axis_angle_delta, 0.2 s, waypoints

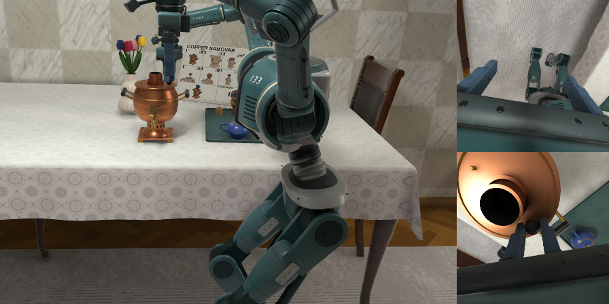R 363 -523 1024, 0 1 -100, -57 -82 -1, 25. L 352 224 1230, 0 0 -100, 0 -100 0, 110. Base. Camera 334 1353 1466, -11 -92 -37, -99 9 5

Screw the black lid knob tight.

right position: 0.0 0.0 0.1; rotation: 0.11 0.17 -0.98 0.3; gripper: 2.3
left position: 0.0 0.0 -0.1
base: 0.0 0.0 0.0
